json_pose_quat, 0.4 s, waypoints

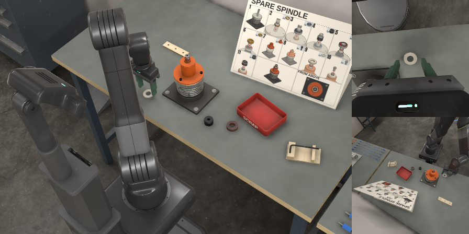R 367 258 38, 0 0 -100, 0 100 0, 58. Base. Camera -405 -671 1349, 43 45 -78, 64 -77 -9
{"arm": {"position": [0.367, 0.258, 0.038], "rotation": [0.002, -0.002, -1.000, 0.000], "gripper": 0.058}, "base": [0.000, 0.000, 0.000]}

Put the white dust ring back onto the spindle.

{"arm": {"position": [0.367, 0.257, 0.016]}}
